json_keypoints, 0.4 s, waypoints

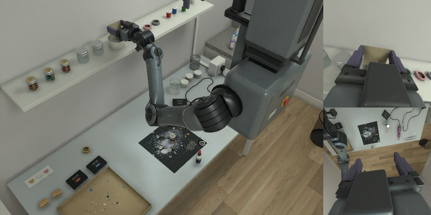R 445 -129 866, 0 0 -100, 0 -100 0, 94. L 752 75 697, 99 0 -11, 0 -100 0, 75. Base. Camera -296 853 1464, 47 -51 -72, -72 -70 2
{"right": {"points": [445.0, -129.0, 985.9, 445.1, -72.0, 865.9, 445.1, -186.0, 865.9]}, "left": {"points": [633.1, 75.3, 710.3, 752.3, 27.9, 697.2, 752.4, 122.4, 697.0]}, "base": [0.0, 0.0, 0.000]}

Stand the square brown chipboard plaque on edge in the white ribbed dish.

{"right": {"points": [444.9, -129.0, 985.8, 444.9, -72.0, 865.9, 444.9, -186.0, 865.8]}, "left": {"points": [637.6, 75.1, 685.6, 757.0, 29.0, 673.1, 756.8, 121.7, 672.9]}, "base": [0.0, 0.4, 0.000]}
